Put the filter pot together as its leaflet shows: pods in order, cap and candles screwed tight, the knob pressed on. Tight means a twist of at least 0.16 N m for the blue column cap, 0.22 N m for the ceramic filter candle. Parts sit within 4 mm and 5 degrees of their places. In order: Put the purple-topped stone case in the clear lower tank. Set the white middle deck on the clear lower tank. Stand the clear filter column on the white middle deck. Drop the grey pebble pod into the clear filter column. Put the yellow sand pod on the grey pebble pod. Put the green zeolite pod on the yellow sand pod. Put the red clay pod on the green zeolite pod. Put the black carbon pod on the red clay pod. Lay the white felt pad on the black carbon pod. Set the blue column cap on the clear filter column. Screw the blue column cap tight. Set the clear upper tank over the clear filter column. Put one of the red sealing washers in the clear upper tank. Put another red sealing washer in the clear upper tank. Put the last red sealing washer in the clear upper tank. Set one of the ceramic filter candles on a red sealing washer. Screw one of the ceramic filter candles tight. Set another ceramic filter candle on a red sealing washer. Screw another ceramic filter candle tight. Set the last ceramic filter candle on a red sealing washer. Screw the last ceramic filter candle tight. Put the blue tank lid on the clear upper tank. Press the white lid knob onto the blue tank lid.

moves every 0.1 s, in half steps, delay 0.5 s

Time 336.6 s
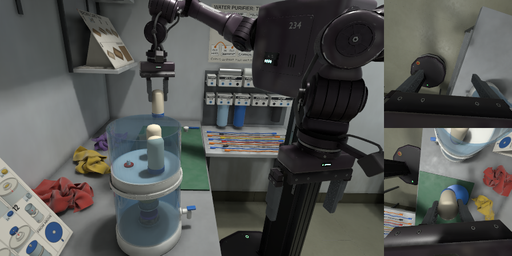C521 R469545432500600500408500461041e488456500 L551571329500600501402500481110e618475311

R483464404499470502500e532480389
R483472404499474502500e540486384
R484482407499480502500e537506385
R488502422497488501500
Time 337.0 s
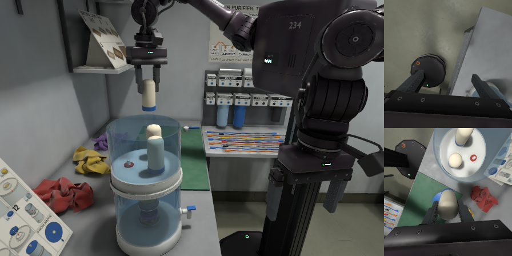C521 R465534412500600500422500438041e490449480 L551571329500600501402500481110e618475311

R491520443
R493532471
R497530493
R501516503
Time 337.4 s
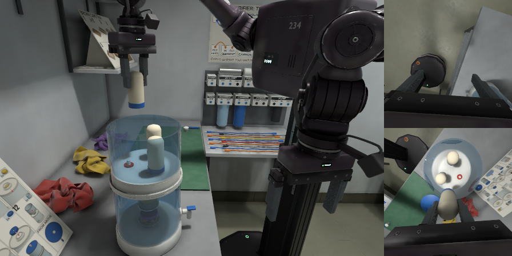C521 R461527390500600500437500422041e498446455 L551571329500600501402500481110e618475311

hold
hold
hold
hold
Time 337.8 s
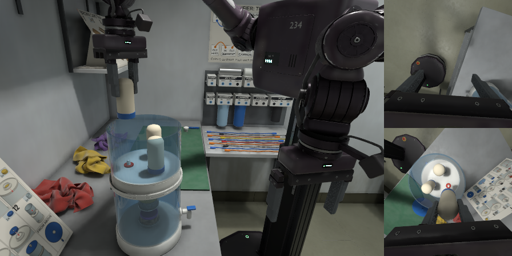C521 R459532379500600500440500420041e499452446 L551571329500600501402500481110e618475311

R501500506
R499500509
R500500510
R502498508
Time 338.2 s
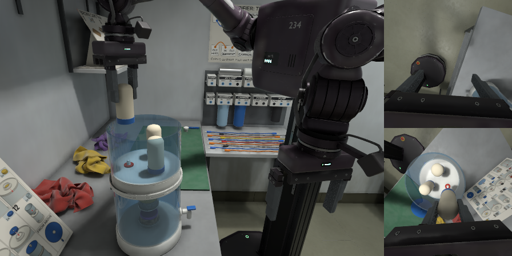C521 R459533379500600499440499420041e499452446 L551571329500600501402500481110e618475311

hold
hold
hold
R499520504
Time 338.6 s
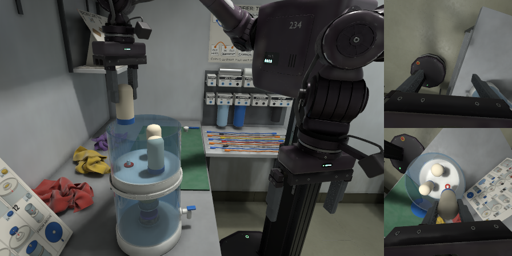C521 R459534379500600499440499420041e498452447 L551571329500600501402500481110e618475311

R499542504
R499562504
R499574504500500500500
R501578506
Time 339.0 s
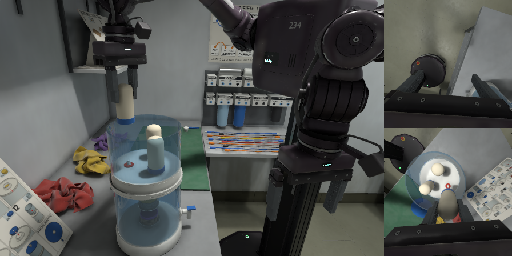C521 R459533379500600499440499420041e498452447 L551571329500600501402500481110e618475311

R499570504
R502552504
R502536504
R502516504
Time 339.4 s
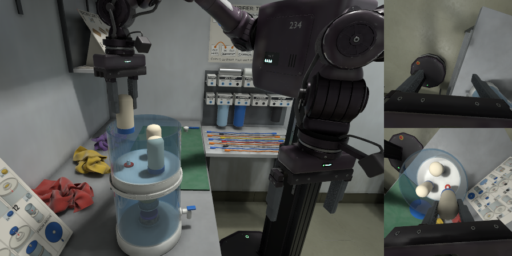C521 R458544379500600499440499420041e495458446 L551571329500600501402500481110e618475311

hold
R502498504
hold
hold
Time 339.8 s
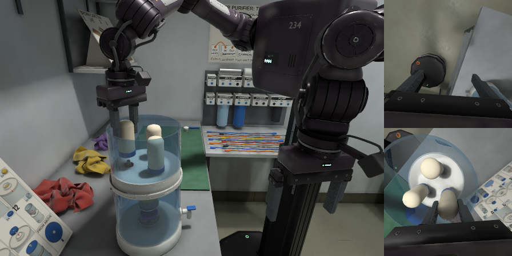C521 R458559379500600500440500420041e492465445 L551571329500600501402500481110e618475311

R501500506
R501504506
R502508504
R502510504
R502506504
hold
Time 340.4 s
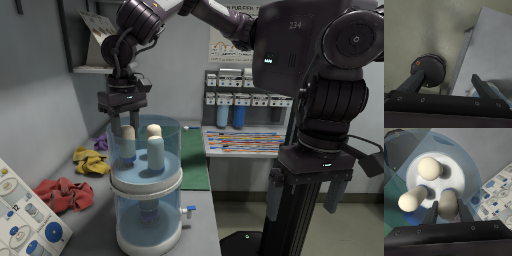C521 R458560379500600499440499420041e492465445 L551571329500600501402500481110e618475311

R501502503
hold
R501502503499506502500
R501502503500532500500
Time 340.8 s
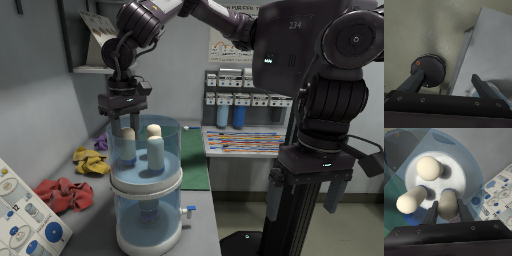C521 R458562379500600500440500420041e492466445 L551571329500600501402500481110e618475311

R501502503500564500500
R501504503499588502500
R501504503500602500500
R501504503500608500500
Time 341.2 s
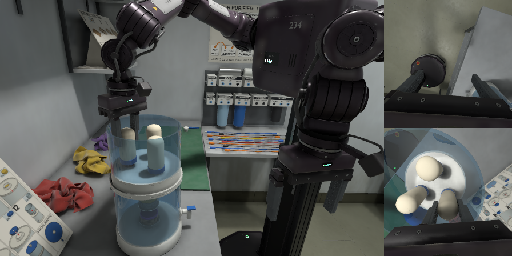C521 R458562379500600500438500421041e492467445 L551571329500600501402500481110e618475311

R501504503500610500500
R501504503500610500500e498520496
R501504503500612500500e502510494
R502504501500610500500e503508492
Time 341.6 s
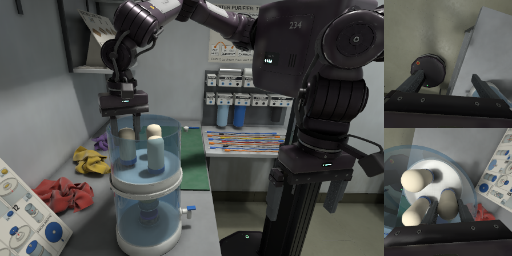C521 R458562379500600500404500471041e490471446 L551571329500600501402500481110e618475311

R502504501500610500500e502506497
R502504501500610500500e504502493
R502504501500610500500
R502504501498610499500e501510496
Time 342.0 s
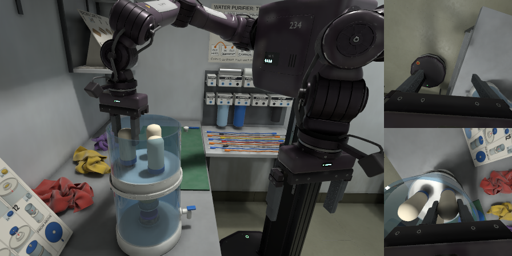C521 R458562379500600500414500552041e488474446 L551571329500600501402500481110e618475311

R501504503498610499500e502500497
R502504501498610499500e503502492
R502504501498610499500e502506494
R502504501498610499500e501510496
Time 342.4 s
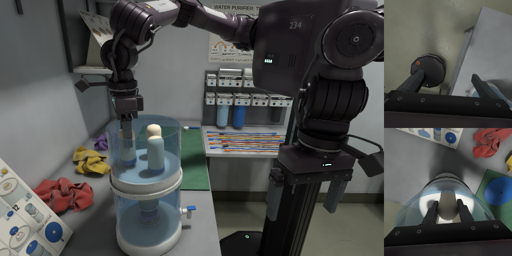C521 R458562379500600500481500598041e488475446 L551571329500600501402500481110e618475311

R502504501498610499500e502506494
R502504501497610501500e501504496
R502504501497610501500e501506496
R502502501497610501500e501506496
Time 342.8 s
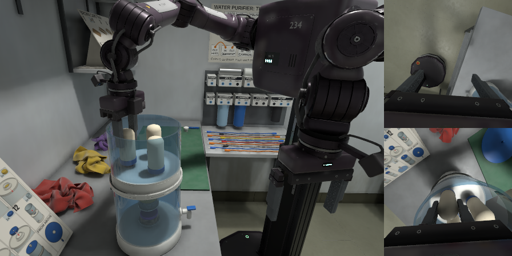C521 R458563379500600500560500580041e489474446 L551571329500600501402500481110e618475311

R502502501497608501500e499506497
R502500501497596501500e499506497
R502500501499578502514e503500495
R502500501499546502508
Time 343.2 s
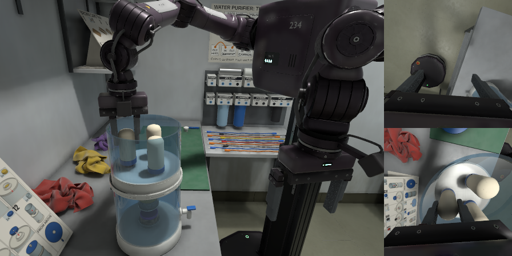C521 R458563379500600500600500509041e489475446 L551571329500600501402500481110e618475311

hold
hold
R502498504500494500500
R502498504500468500500
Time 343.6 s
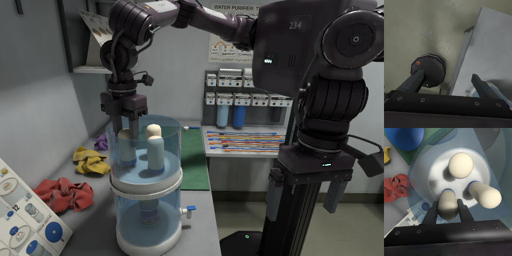C521 R458563379500600500581500442041e489475446 L551571329500600501402500481110e618475311

R502498504499438502500e507486493
R501498506499412502500
R501498506500398500500
R502498504500394500500
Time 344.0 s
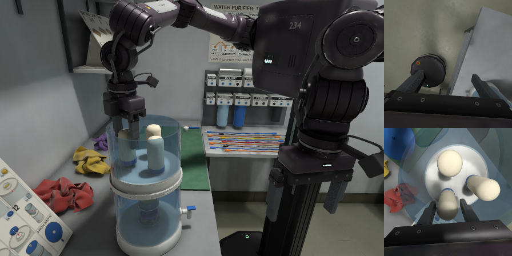C521 R458563379500600500578500438049e489474446 L551571329500600501402500481110e618475311

R502498504500392500500e507494493
R502500504500390500500e503506492
R501498503500392500500e503506492
R499498504500392500500e503506492
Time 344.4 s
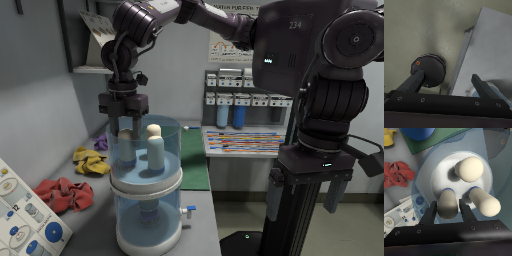C521 R458563379500600500600500495049e490470445 L551571329500600501402500481110e618475311

R502500504499390502500e503504492
R502500504499390502500e502506494
R502498504500392500500e503506492
R502498504500392500500e503506492
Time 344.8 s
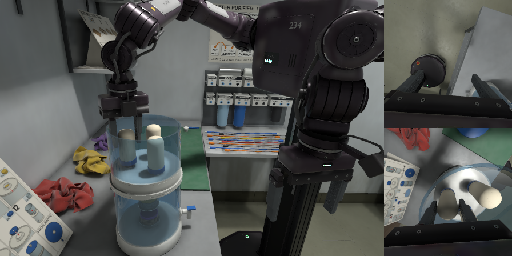C521 R458563379500600500571500570049e491469445 L551571329500600501402500481110e618475311

R502498504499390502500e503504492
R501498506499392502500e501506491
R501498506500392500500e502506494
R502500504500392500500e504506491
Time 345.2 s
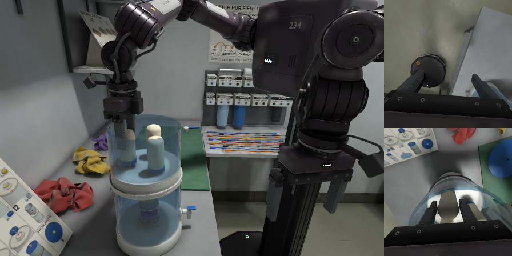C521 R458563379500600500496500600049e491469445 L551571329500600501402500481110e618475311

R501500503500392500500e506502492
R501498503500390500500e503506492
R502498504499390502500e500508493
R502500504499392502500e502506494
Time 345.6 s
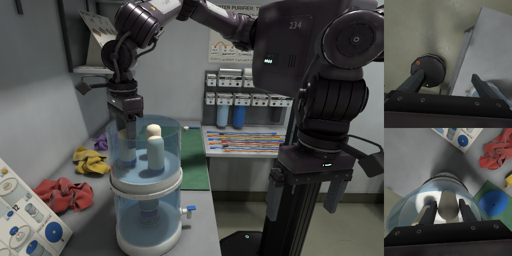C521 R458563379500600500423500564049e490469445 L551571329500600501402500481110e618475311

R502498504500394500500e504504491
R502498504500406500500
R502498504500424500460
R502498504500456500460
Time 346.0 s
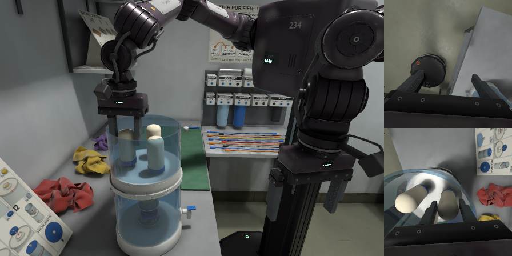C521 R458563379500600500401500486049e490469445 L551571329500600501402500481110e618475311

R502498504500484500460
R501500506500498500460
R499498504500500500490
R499498504500500500490
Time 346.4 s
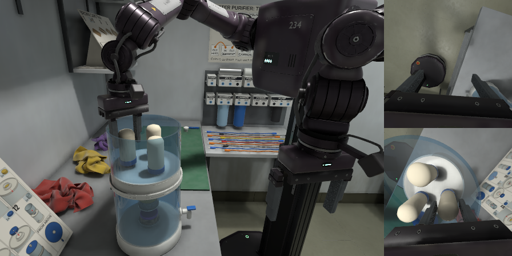C521 R458563379500600500434500425049e491467445 L551571329500600501402500481110e618475311

R499498504500500500490
hold
hold
hold
R502498504
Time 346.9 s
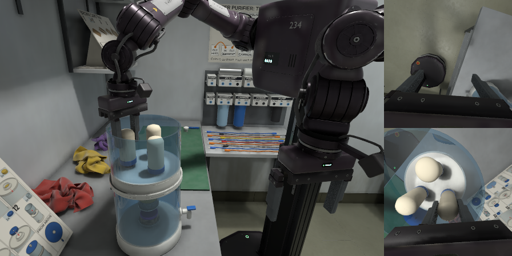C521 R459563379500600500440500420041e492467445 L551571329500600501402500481110e618475311

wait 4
R505498503
hold
hold
hold
R502498504500534500500
